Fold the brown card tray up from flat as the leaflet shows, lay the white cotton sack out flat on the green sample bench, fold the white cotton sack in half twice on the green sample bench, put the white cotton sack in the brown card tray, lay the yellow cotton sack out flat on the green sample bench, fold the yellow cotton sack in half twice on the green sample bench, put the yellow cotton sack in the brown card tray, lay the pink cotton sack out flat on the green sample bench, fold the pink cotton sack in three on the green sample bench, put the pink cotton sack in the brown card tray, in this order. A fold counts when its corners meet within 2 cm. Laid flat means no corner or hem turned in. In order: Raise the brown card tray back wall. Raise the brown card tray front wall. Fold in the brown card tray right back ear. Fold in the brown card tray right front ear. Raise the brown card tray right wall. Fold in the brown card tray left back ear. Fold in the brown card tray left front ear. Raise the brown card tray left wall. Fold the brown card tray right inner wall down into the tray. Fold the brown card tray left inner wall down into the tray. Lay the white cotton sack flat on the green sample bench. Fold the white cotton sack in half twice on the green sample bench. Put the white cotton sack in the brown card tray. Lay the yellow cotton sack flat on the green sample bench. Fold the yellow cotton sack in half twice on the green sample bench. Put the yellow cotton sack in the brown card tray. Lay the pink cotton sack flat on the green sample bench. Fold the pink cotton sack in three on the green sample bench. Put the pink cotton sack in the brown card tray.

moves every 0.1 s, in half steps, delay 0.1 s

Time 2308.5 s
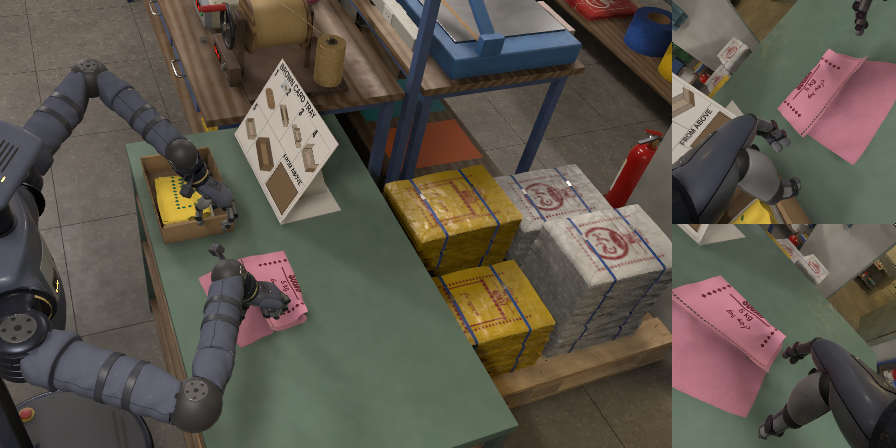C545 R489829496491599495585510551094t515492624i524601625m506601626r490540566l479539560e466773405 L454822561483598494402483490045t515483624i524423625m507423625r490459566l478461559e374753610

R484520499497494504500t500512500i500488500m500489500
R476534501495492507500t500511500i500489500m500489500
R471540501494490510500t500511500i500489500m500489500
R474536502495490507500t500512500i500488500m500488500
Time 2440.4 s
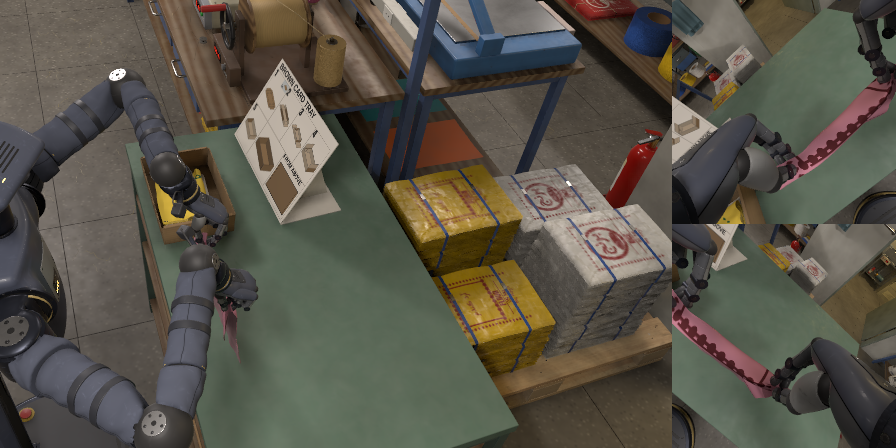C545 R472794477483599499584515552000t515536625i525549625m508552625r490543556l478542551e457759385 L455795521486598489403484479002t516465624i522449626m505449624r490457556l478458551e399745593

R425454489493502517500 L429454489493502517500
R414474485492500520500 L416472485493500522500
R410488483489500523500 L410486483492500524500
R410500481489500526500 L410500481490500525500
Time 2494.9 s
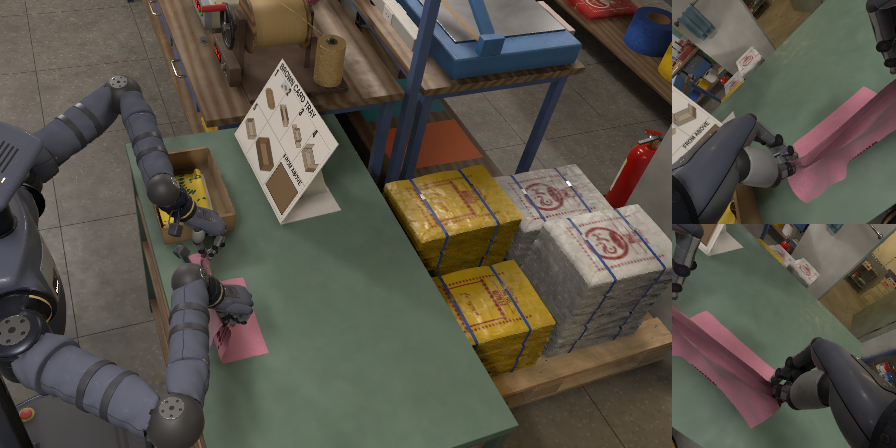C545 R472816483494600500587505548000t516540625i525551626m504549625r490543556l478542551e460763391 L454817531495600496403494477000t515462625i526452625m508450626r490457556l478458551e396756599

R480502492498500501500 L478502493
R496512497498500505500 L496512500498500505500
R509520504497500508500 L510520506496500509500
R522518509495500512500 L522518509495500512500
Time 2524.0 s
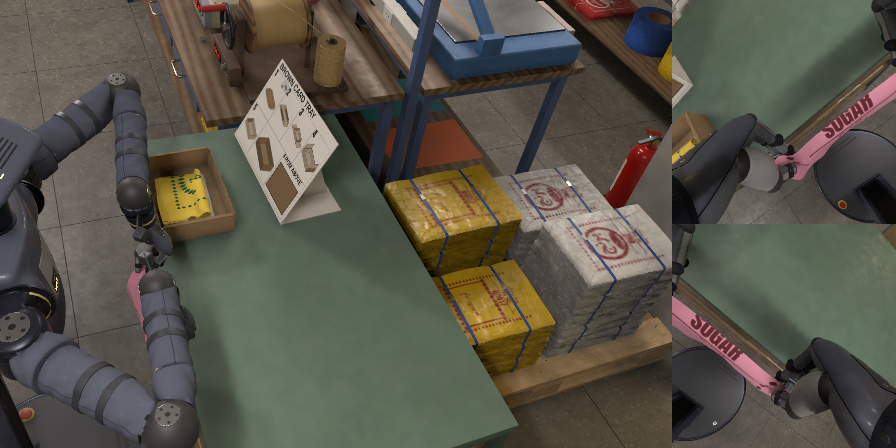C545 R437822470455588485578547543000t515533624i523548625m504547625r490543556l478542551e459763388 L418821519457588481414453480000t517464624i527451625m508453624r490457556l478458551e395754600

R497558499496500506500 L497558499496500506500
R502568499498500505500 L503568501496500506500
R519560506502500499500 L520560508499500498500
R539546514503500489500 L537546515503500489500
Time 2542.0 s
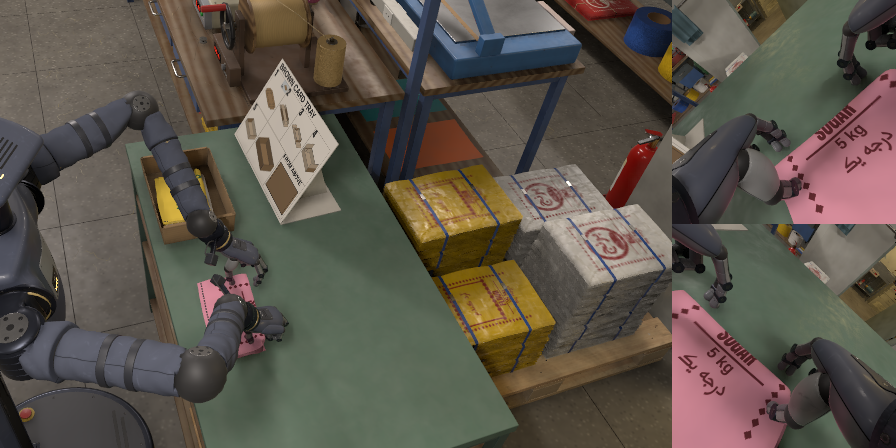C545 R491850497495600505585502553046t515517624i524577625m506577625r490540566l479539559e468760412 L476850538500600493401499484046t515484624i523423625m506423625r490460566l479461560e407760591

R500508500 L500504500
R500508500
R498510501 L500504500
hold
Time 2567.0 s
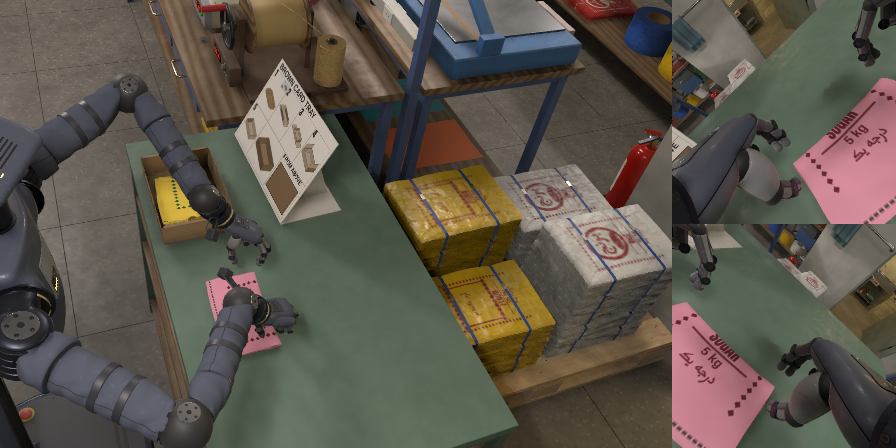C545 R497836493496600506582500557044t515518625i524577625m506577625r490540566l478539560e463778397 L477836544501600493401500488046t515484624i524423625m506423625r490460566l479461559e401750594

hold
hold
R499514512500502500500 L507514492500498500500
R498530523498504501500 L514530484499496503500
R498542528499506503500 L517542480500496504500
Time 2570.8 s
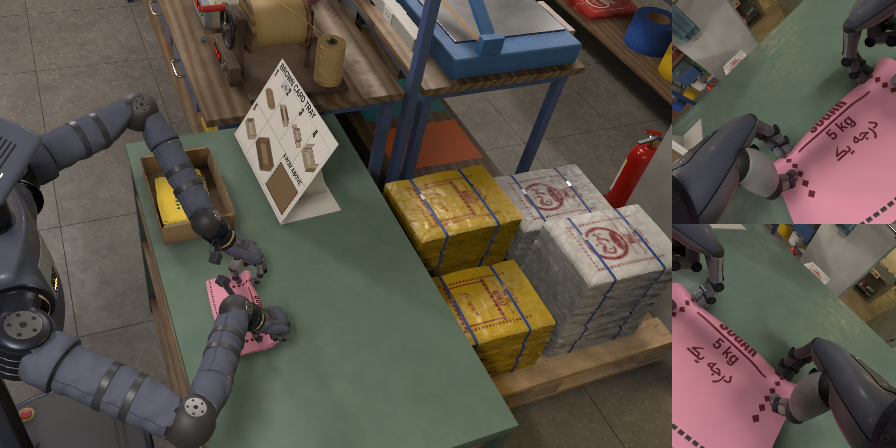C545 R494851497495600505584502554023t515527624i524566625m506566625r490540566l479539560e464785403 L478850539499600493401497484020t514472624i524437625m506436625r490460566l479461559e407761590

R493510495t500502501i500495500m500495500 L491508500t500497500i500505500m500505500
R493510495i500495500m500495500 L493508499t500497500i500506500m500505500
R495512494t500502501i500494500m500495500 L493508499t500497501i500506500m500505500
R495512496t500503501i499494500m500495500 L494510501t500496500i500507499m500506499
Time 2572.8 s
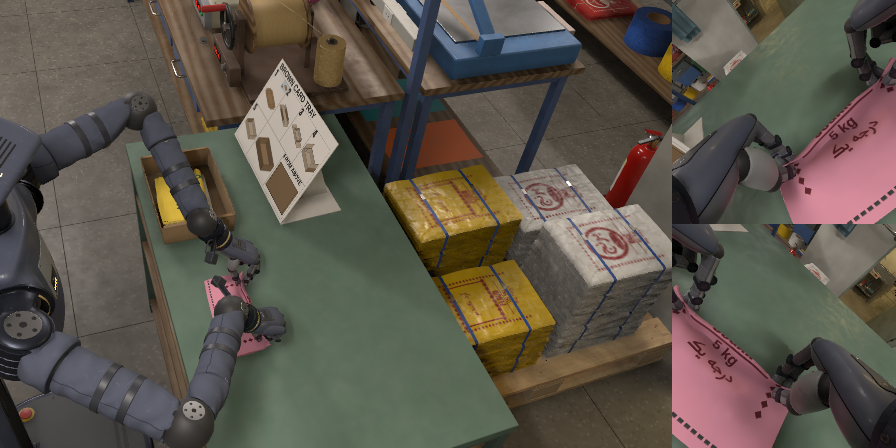C545 R492850497495600506584501554002t515536625i524553625m505553625r490540558l479540553e463786401 L476850539499600492401498484002t514466625i522449626m506449625r491460558l479460553e406761591

R489472492l500501499 L488472499t503473490m500511494r499499499l500499499
R485450492r500501499 L485450497t503472489
R482438491l500501499 L479436495r500498499e483456506
R482442491r500502499 L481440494m499511494e484454504
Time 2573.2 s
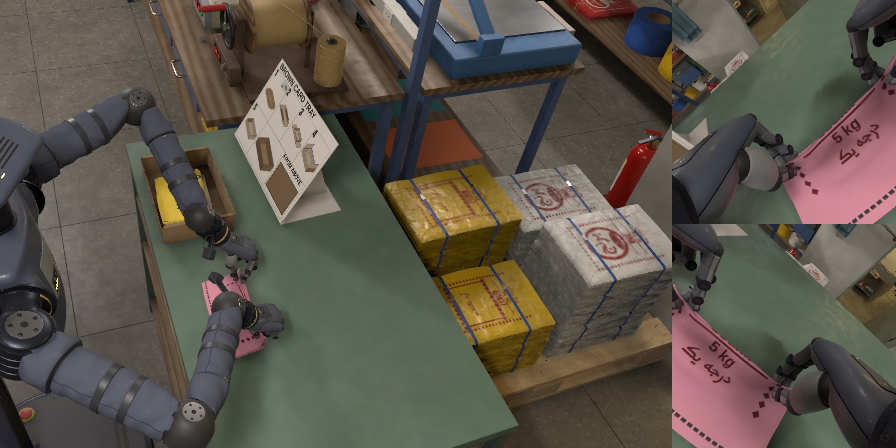C545 R490844496495600505584502554001t515537624i523554626m507553625r490541557l478541551e463783400 L474844538498600492401497484001t516466625i526449626m506450625r490459557l478459551e404757593

R487454493 L487454496
R494472496 L493472499
R497488499 Lt502472489
Li493514494
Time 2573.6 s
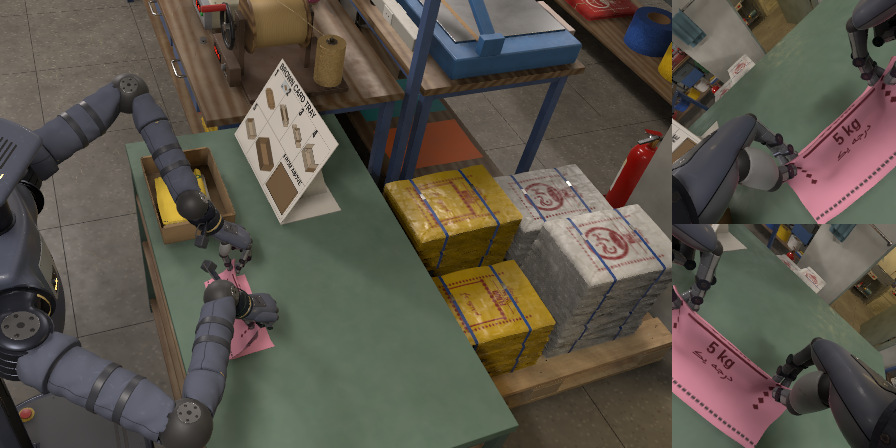C545 R487834494495600505584502554001t515537624i523554626m507553625r490543556l478542551e463779398 L471834537499600493401497484001t516465625i526449626m509450625r490457556l478458551e401750594

hold
hold
Li500516494
hold
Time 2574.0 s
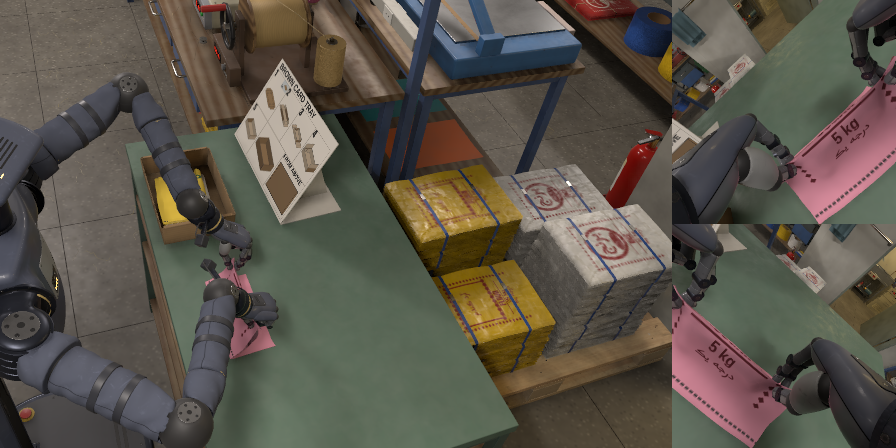C545 R487834494495600505584502554001t515537624i523554626m507553625r490543556l478542551e463779397 L471834537498600492401497484001t516465625i519449626m508450625r490457556l478458551e401750594

Lm497511494
hold
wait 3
R504508500 L504508503
R510518502 L506516504
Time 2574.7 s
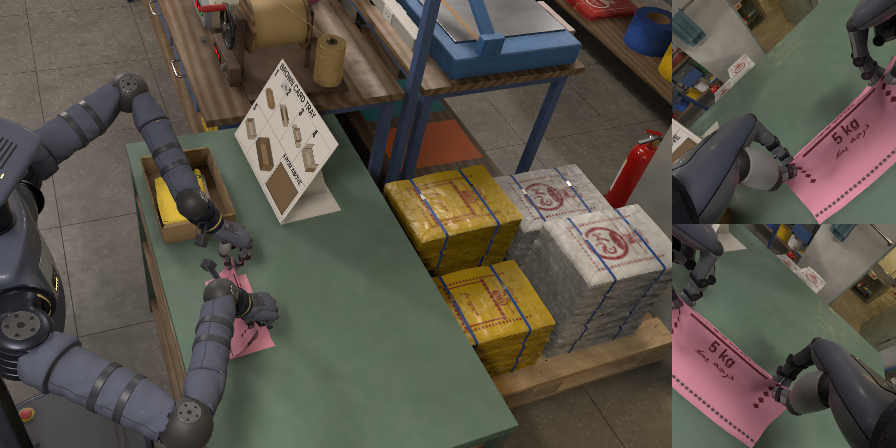C545 R487834494495600505584502554001t515537624i523554626m507553625r490543556l478542551e463779398 L471834537498600492401497484000t516466625i518450625m508452625r490457556l478458551e401750594

R515526503 L512528505
R519532506499502498500 L515534508501502497500
R517538507502502495500e501516511 L515538508504502494500
R513538504503500492500e498518505 L512538505504500491500
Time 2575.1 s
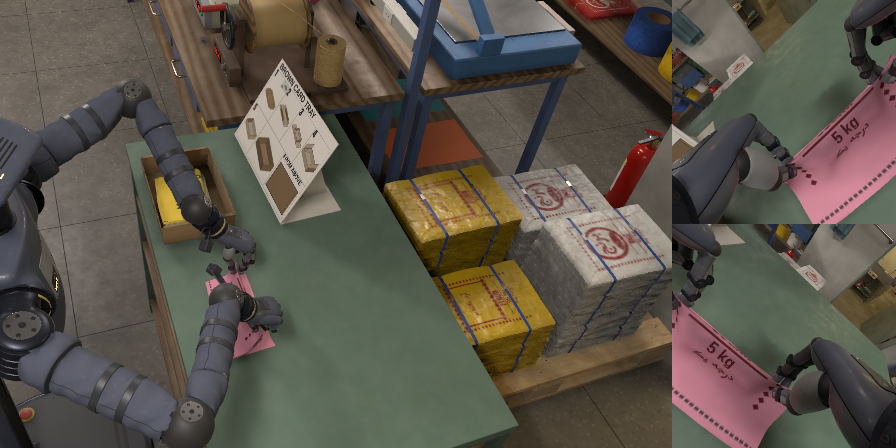C545 R490840496495600505585501553001t515537624i523554626m507553625r490543556l478542551e463781399 L473840538500600493401498485000t516466625i518450625m508452625r490457556l478458551e403753593

R507536501503500489500e496522500 L506536504503500489500
R502532499505500488500e495520498 L503530501505500488500
R499522498504500491500e495516494 L498522501504500491500
R498514496502500495500 L496514500501500493500
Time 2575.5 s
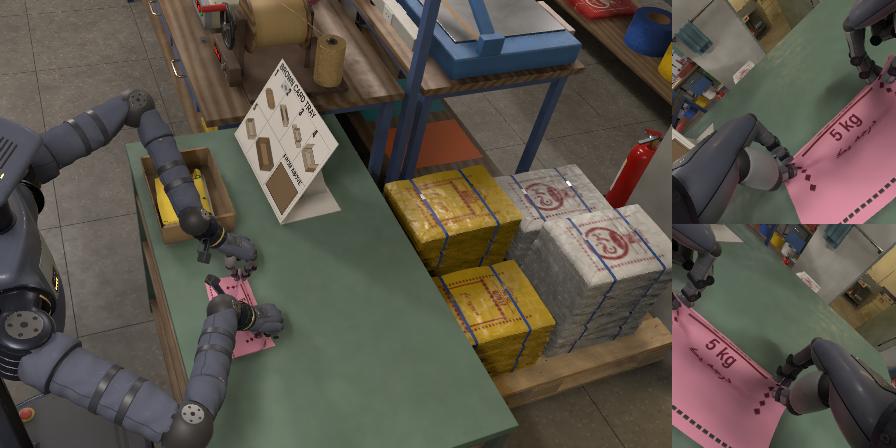C545 R492847496503600508585494553001t515537624i523554626m507553625r490543556l478542551e463785399 L475847539507600496401506485000t516466625i518450625m508452625r490457556l478458551e404760593

R497506499501500497500
hold
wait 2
Rt502519493i499492497m499494496r499500501l500500501 Lt502477492i503511496m498505497
Rt500496500i501512501m500514501r500498503 Lt500500499i505496501m500487502r500502503l500500502
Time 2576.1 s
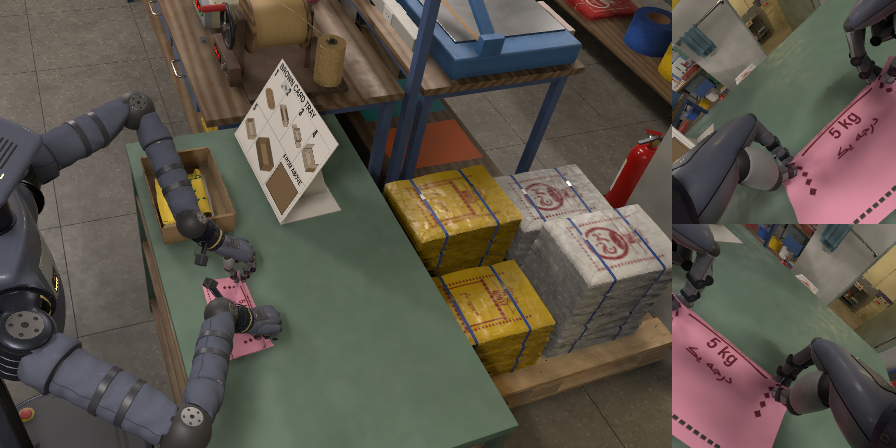C545 R491848496504600509585492553001t515537624i523554626m507553625r490543556l478542551e462787399 L475848539509600496402508485000t516466625i518450625m508452625r490457556l478458551e404762594

Rt500469502i502535502m499534502r500499505l501498504 Lt499527500i504470503m501463502r500501505l500501503
R500502500t500459500i500539500m499537501r500498505l501497507 Lt498537499i501454500m500455500r500502506l501502507
Rt500466499i499528498m499527499r500499504 Lt499534498i501456498m498467498
Ri498513498m500515498r500500502 Lt500517498i500478496m498485498r500500502
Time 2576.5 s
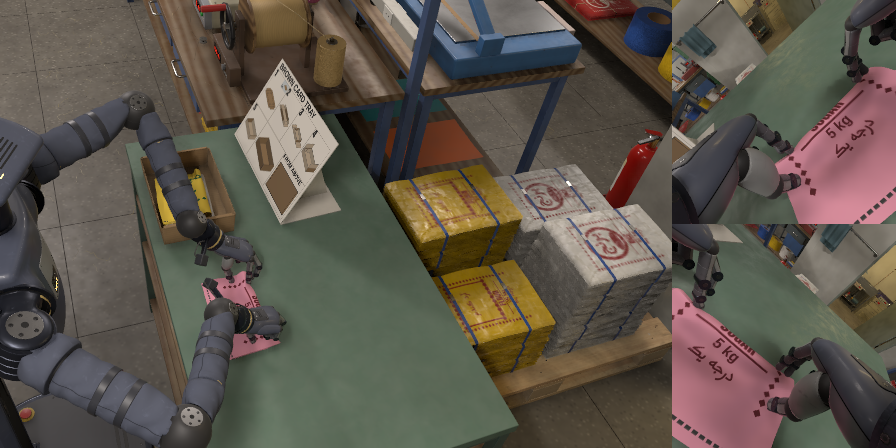C545 R491848496504600509585492553055t515513627i525584628m507582628r490541561l479540555e462787399 L475848539509600496402508485050t515487626i524426630m508418628r490459561l478460555e404762594

Ri499505499r500500502l500500502 Lt500505499i500493498r500500502l500500502
Rr500500502 Lr500500502
Rr500500502 Lr500500502
Rr500500502 Lr500500502
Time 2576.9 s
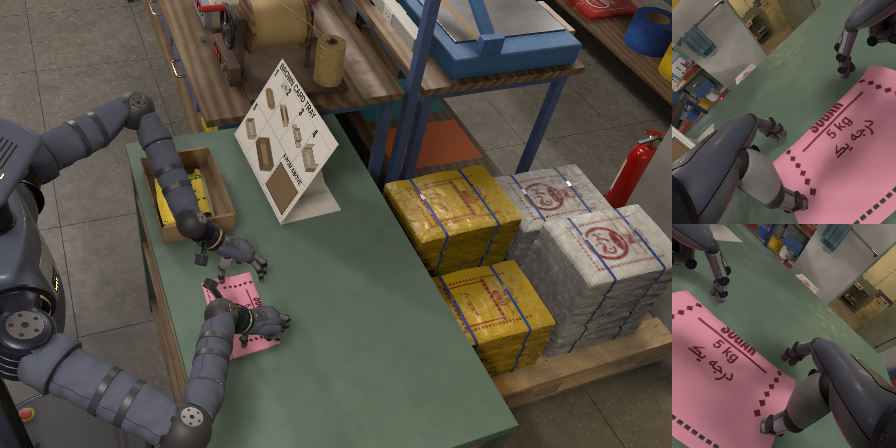C545 R491848496504600509584492553085t515497624i523596626m507597626r490541564l478539559e462787399 L475848539509600496402508485085t515504624i524404626m506404626r490459565l479461559e404762594

hold
R500498500 L500500500501500502500
R500496500499500503500 L503498501
R503496501 L503496501499500503500
R503496501497500504500 L503496501498500505500
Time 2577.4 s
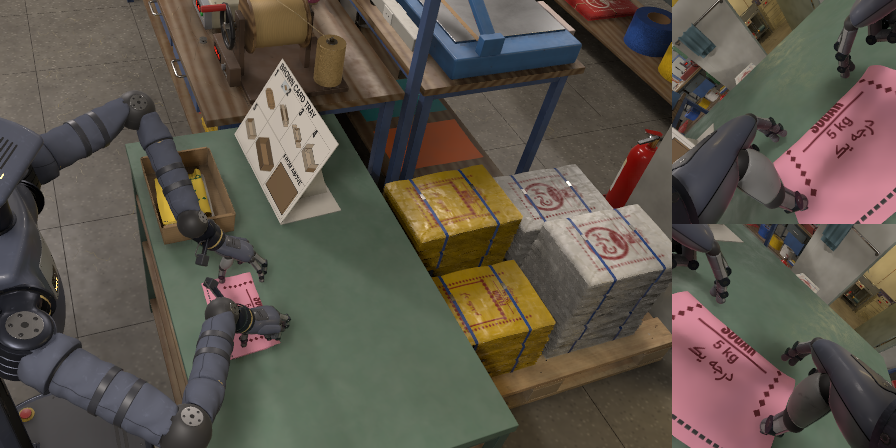C545 R491848496503600508585493553085t515497624i523596626m507597626r490541566l478539559e462786399 L475848539508600497401507485085t515504624i524404626m506404626r490459566l479461559e404762594

R501496502498500505500 L503496501498500505500
R503496501498500505500 L501496502497500504500
R503496501 L501496502497500504500
R503494501499500503500 L503496501
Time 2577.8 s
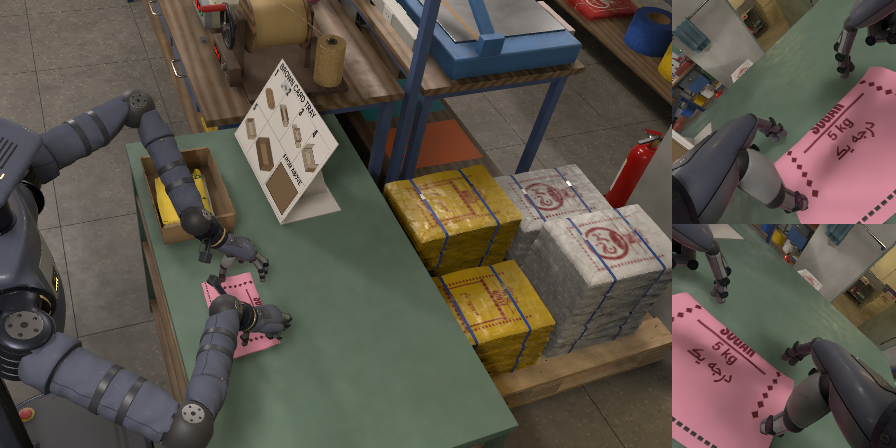C545 R492847496500600507585496553085t515497624i523596626m507597626r490541566l478539559e463785400 L475847539505600495401504485085t515504624i524404626m506404626r490459566l479460559e404761593

R502496499499500503500 L502496499499500503500
R500498500499500503500
R500500500
hold
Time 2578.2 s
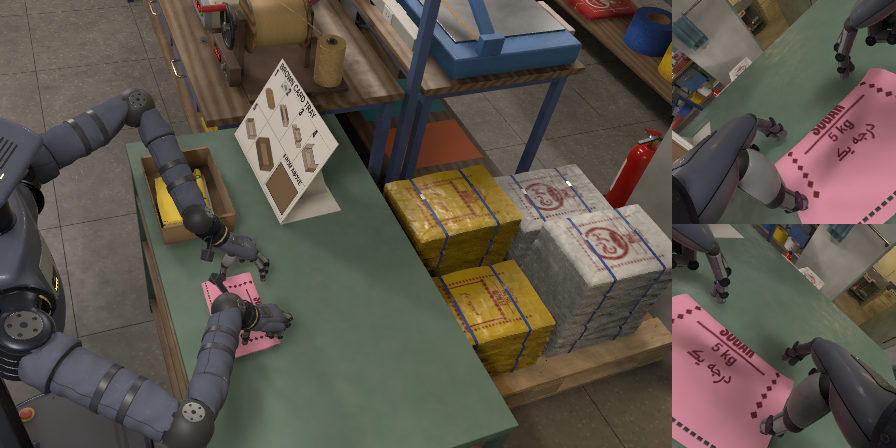C545 R492846496498600506585498553085t515497624i523596626m507597626r490541566l478539559e463785400 L476846539503600494401502485085t515504624i524404626m506404626r490459566l479460559e404760593

hold
hold
R500484500498500501500 L501484502499500503500e502478495
R502466499497500504500 L501466502498500505500e496464497
R497450490496498506500 L491452505499500507500
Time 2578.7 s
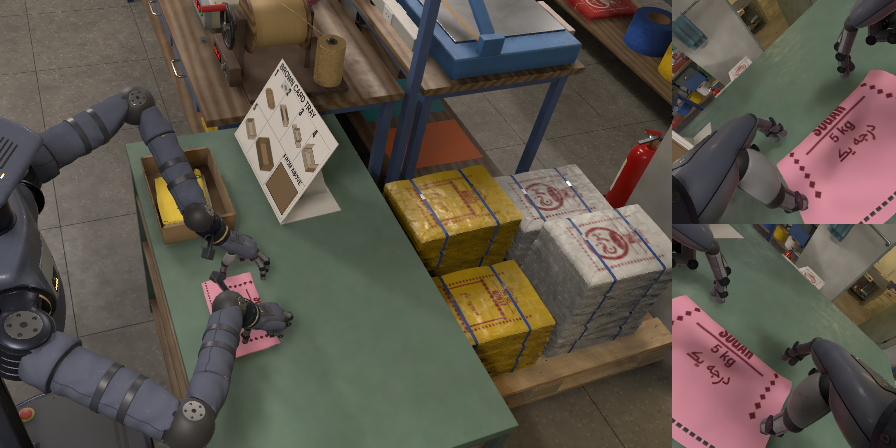C545 R492844496497600506585499553085t515497624i523596626m507597626r490541566l478539559e463784400 L476844539502600494401501485085t515504624i524404626m506404626r490459566l479461559e404758593

R489446479493496508500 L477446507501502511500
R479448463489494510500 L461448511501506515500
R472456454489490510500 L449456515501508515500
R476468458491492509500 L453468513502506513500
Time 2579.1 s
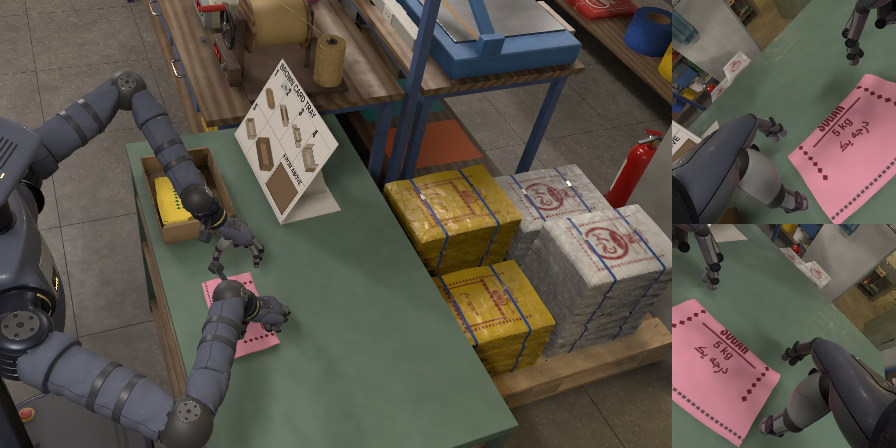C545 R489833490491600500583508556085t515497624i523596625m507597626r490541566l478539559e463777397 L469833541493600494401492487085t515504624i524403626m506404626r490459566l479460559e400748594

R483478471492494506500 L467478510501504511500e479472506
R492488484 L485488505
L496496502
hold
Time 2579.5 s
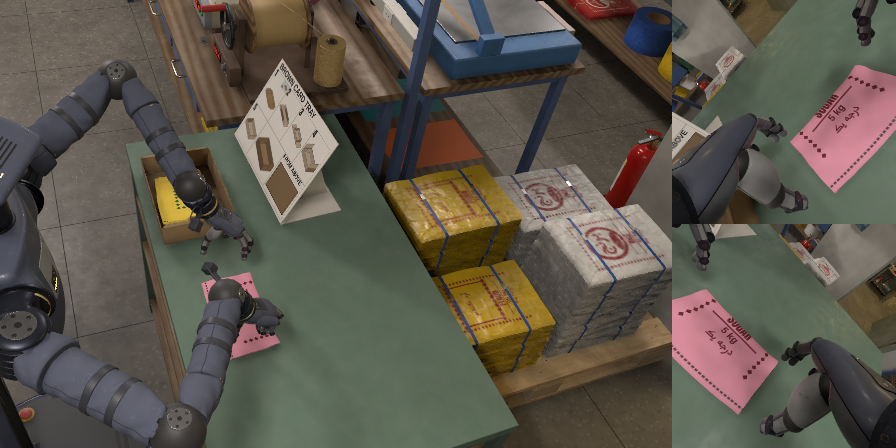C545 R486829484488599495580513558085t515497624i523596625m507597626r490541566l478539559e461773392 L463829543487599495401487490085t515504624i524403626m506404626r490459566l479460559e395743596

hold
R504502498503492496500 L502502504502508495500
R509506495509484491500 L504506507500518487500e481524521
R516510492515474486500 L507510514499526480500e465546538
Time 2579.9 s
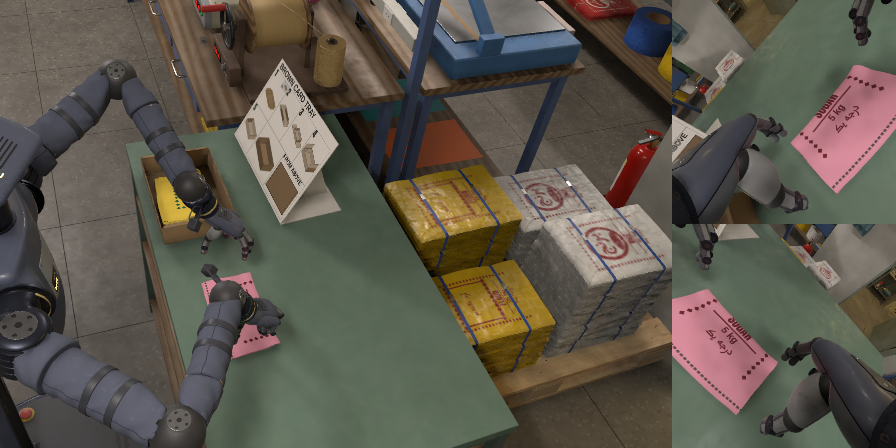C545 R487829484490599496578510562085t515497624i523596625m507597626r490541566l478539559e461774391 L464829544490599496401489494085t515504624i524403626m506404626r490459566l479460559e394743597

R520512490518466482500 L508512521499534476500
R523514488520464481500e473506455 L509514522499536471500
R522514486520464481500 L508514521499536471500
R522516486520462483500 L509516522497538472500
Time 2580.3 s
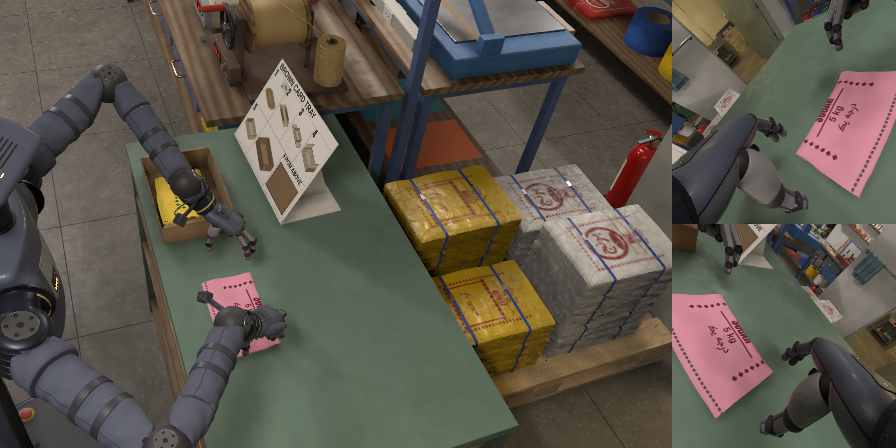C545 R492832483502600508560492579085t515497624i523596625m507597626r490541566l478539559e456776383 L466832548507600496402508519085t515504624i524403626m506404626r490459566l479460559e386752605

R522520486521462485500 L509518522496538475500
R521518489520466490500 L508518521494534479500
R520518487517470494500 L506520520490530485500
R521518489515470495500 L506518520488528486500
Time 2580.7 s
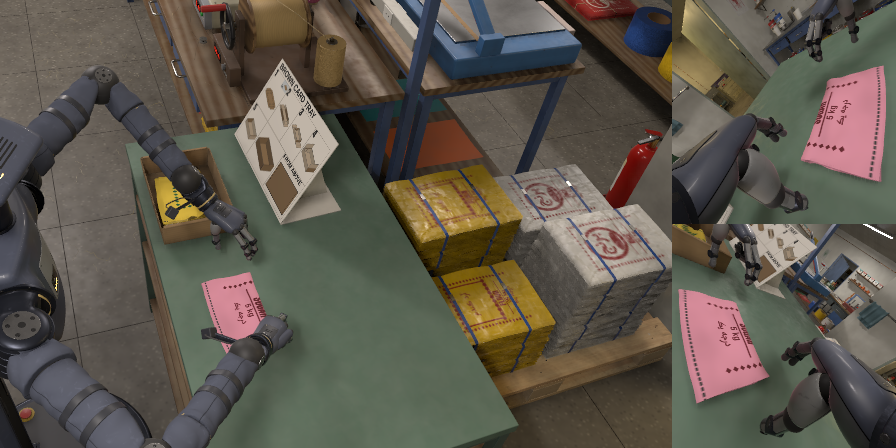C545 R496836480507597524536475590085t515497624i523596625m507597626r490541566l478539559e452777377 L468836552522597488414525544085t515504624i524403626m506404626r490459566l479460559e380757608

R521520489518468495500e487560502 L506516521488530486500e520484487
R520522490519466497500e488580511 L506520521488532486500
R522524486521464496500 L506524524487536484500e518524495
R523524488522462495500 L506524524486538482500e515546499
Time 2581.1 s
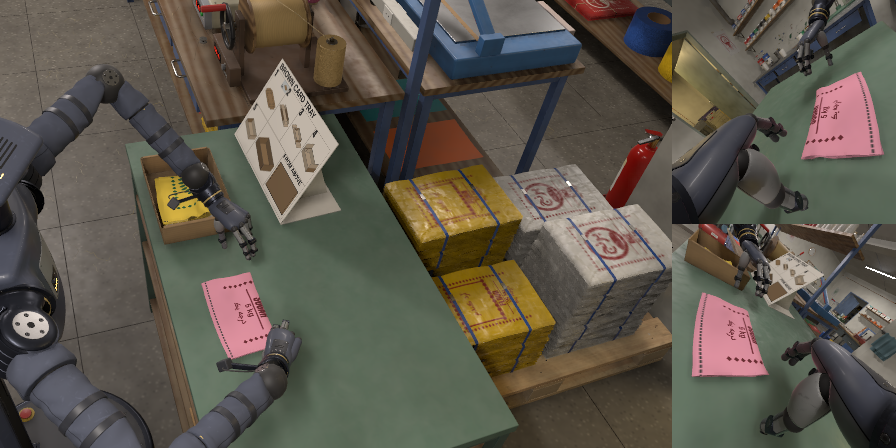C545 R501840478503593538513462592085t515497624i523596625m507597626r490541566l478539559e450789378 L470840556528592474429539559085t515504624i524403626m506404626r490459566l479460559e384754606

R521520492521466496500 L505522522488534486500e513554500
R515514495516474496500 L504518516491526491500e513548498
R509508495508486498500 L500510509495514494500
R501504497502494499500
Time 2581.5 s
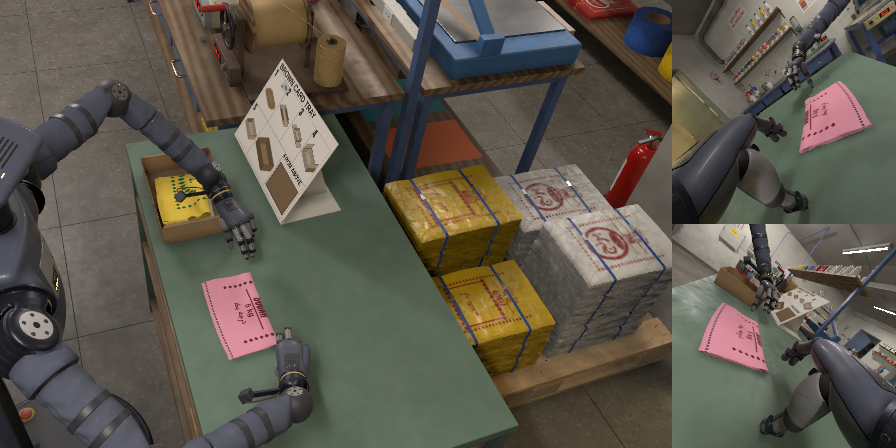C545 R505844477495587550492450586085t515497624i523596625m507597626r490541566l478539559e451799385 L471844560529587460448549570085t515504624i524403626m506404626r490459566l479460559e387764606

hold
hold
R494494505494510501500t500503500i500498500m500498500 L498494492503490505500t500497500i500502500m500502500
R487488509488520504500t500512500i500490500m500490500 L496488484505480511500t500488500i500510500m500511500e480484510
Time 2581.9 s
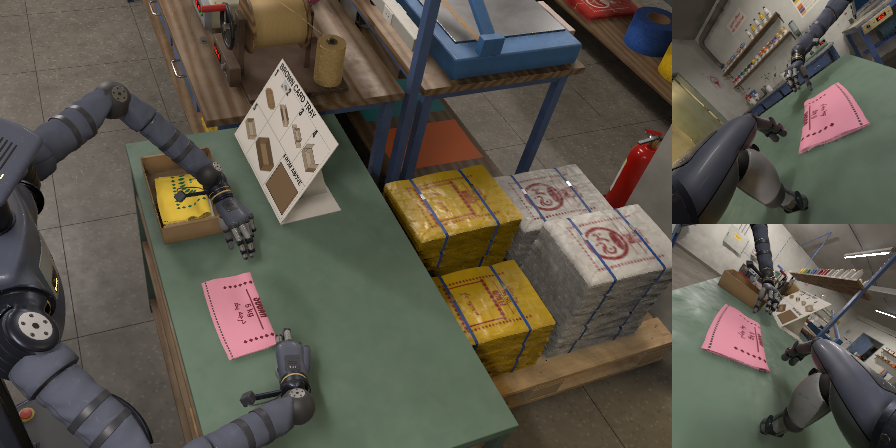C545 R504844477495587549492450586085t515497624i523596626m507597626r490541566l478539559e451800386 L471844560529587460448550570085t515503624i524404626m506404626r490459566l479460559e387765606

R474482511482530505500i500489500m500488500 L494480474509470513500t500493501i500502500m500503500e474474511
R465478515479536506500t500511501i500495501m500495500r500500499l500500499 L490476467511462517500t500479500i499509500m500510499r500500498l500500498
R466478517480536506500t500502500i500499500m500498500r500499500l501500500 L488478468512460519500t500496500i500504500m500504500r500501500l500501500
R474478515482534505500t500510500i500495500m500495499 L493478472511464517500i500504500m500504500r500500501
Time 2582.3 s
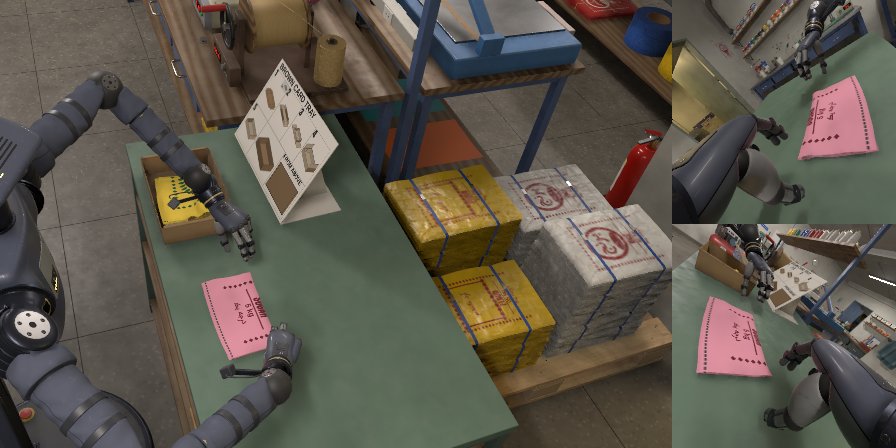C545 R499840479502593537514463592063t515509625i523587626m507587626r490541565l478539559e449792379 L469840554527592473428538558060t515488625i523412626m506413625r490459565l479461558e382760608

R475482513485532505500t500498499i500502499m500498499r500500501e512432494 L494482474508468516500i500501499r500500501
R475484513485530505500i500500499m500499500e514442502 L494484474507470514500i500501500
R475486513485528505500t500495500i500501500e510472506 L494486476509470513500
R472490516486530507500e506508512 L493492472507466514500t500501500
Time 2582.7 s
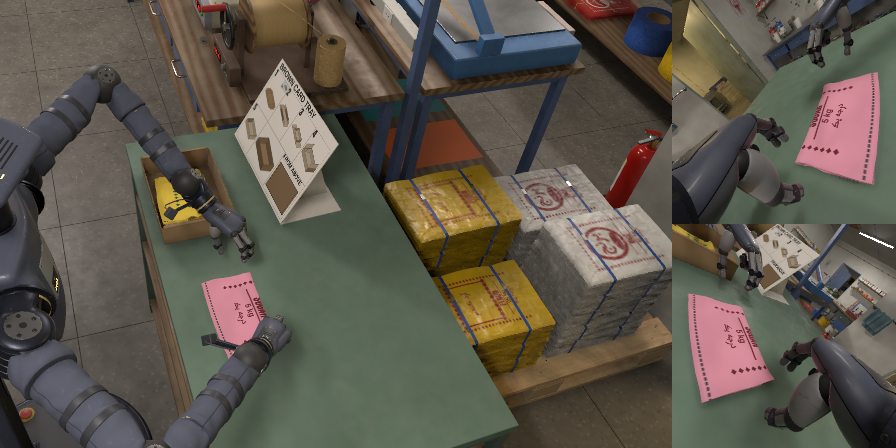C545 R494837482505597525536475590062t515509624i523586625m507585625r490540566l479539559e451779377 L468837549521597485412525540062t515491625i524415625m506414625r490460566l479461559e381755607

R473500518485538510500e509522518 L491500469504460516500
R474510520485544510500 L487510466502454517500
R474514524487544509500 L487514466501452515500
R473516523489544510500 L487516466501454515500
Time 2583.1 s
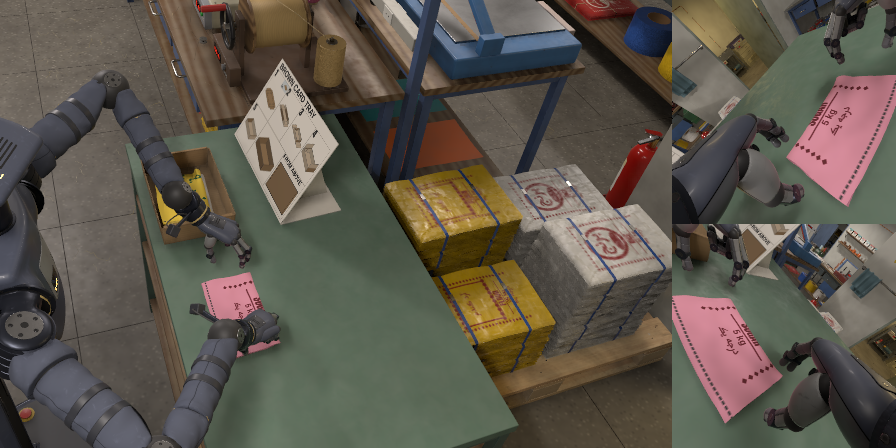C545 R487837486504599513562487578062t515508624i523586626m507585625r490540566l479539559e454782381 L465837542513599493401513510062t515492625i524415626m506414625r490460566l479461559e387757605

R473516523489544510500 L487518466501454515500
R474518520489540510500 L488520468503458514500e559506461
R480522514493528508500 L493524477501470511500
R488530508496516505500 L495528487501482506500
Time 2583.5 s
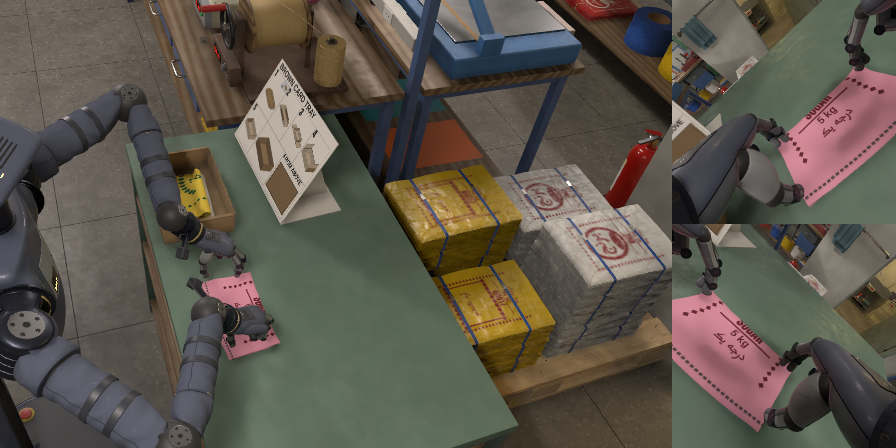C545 R482841490499600505583498556062t515508625i523586626m507585625r490540566l479539559e459787391 L462841536504600496402503479062t515492625i524415626m506414625r490460566l479461559e398760598

R495534503 L497534495
R498532501 L500532500
R500526500 L498526501500500500500
R500516500500500500500 L500516500
